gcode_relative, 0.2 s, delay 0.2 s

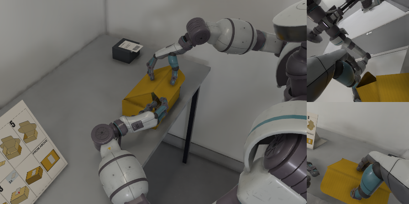R 607 -295 977, -7 30 -95, 100 1 -7, 75, tips 20 11 154, 30 101 155, 6 112 154. L 561 -139 964, 12 -99 -2, 91 11 -39, 15, tips 20 -54 151, 29 -90 155, 6 -90 155. Base. Camera 156 753 1810, 32 -69 -65, -89 -45 4

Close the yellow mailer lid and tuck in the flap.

T1 G91 G1 X0.0 Y0.0 Z0.0 A0.0 B0.0 C0.0 S83.5
T1 M100 (thumb) -1.0 -6.2 -1.5
T1 M100 (middle) 0.1 0.5 1.0
T2 G91 G1 X10.0 Y9.2 Z8.7 A4.2 B4.9 C2.4 S15.5
